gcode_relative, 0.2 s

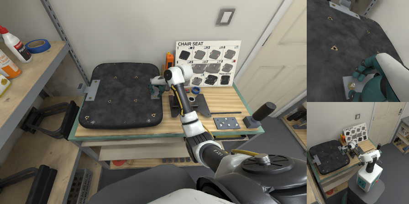R 545 -218 123, 4 10 -99, 80 59 9, 26, tips 15 26 124, 23 67 125, 7 67 125, -10 41 65, -22 40 59. Base. Head -20 50. Camera 73 -30 677, 59 -22 -78, -34 -94 0

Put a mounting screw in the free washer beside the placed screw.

G91 G1 X-0.4 Y0.1 Z2.8 A0.0 B0.0 C0.0 S25.7
